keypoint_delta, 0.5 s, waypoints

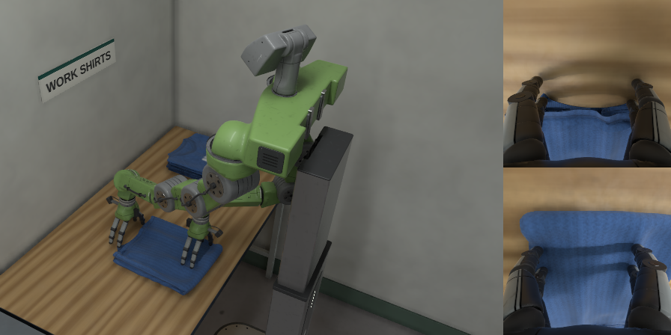R -81 1363 1294, -5 99 -10, -40 -11 -91, 126, tips 18 -74 147, 18 74 147, -18 74 147, -18 -74 146. L -361 1378 1395, -6 100 -1, 43 3 90, 126, tips 18 74 147, 18 -75 147, -18 -74 147, -18 75 146. Base. Camera 2195, 5 59 80, 100 -9 0

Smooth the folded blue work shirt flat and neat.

R506502499500501498500499498t499500500i500500500m500500500r500501501 L501504498498501500498499500t500499500i500501501m500500500r500492503 B500500500
